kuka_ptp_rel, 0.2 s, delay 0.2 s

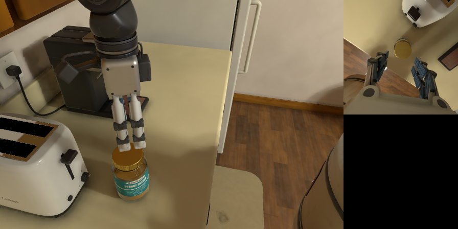R joints -46 37 92 0 52 154, 391 374 209, 0 0 -100, 95 -31 0, 74. Torso joints 205. Camera 41 484 533, 67 -39 -64, -51 -86 0

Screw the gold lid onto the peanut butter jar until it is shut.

PTP_REL {A1 0.01, A2 -3.32, A3 3.90, A4 0.05, A5 -0.58, A6 -0.05}
GRIP(120.0)
